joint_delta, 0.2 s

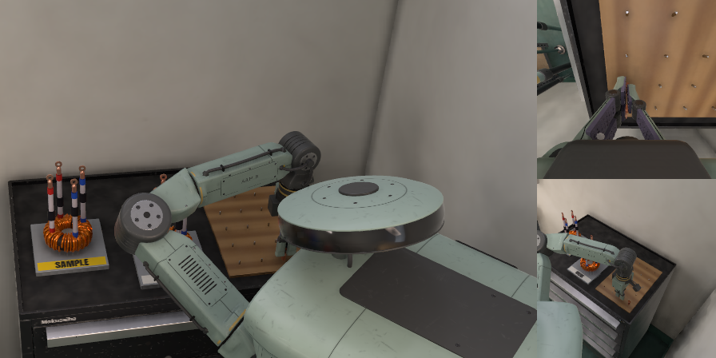R joints -7 115 71 116 -121 -95 -165, 429 -330 34, 0 0 -100, 77 -64 0, 1. Torso joints 618. Base. Camera -288 1022 1244, 41 -72 -56, -83 -56 10

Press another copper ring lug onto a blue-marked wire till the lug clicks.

R500500500500500500500499 B500500500
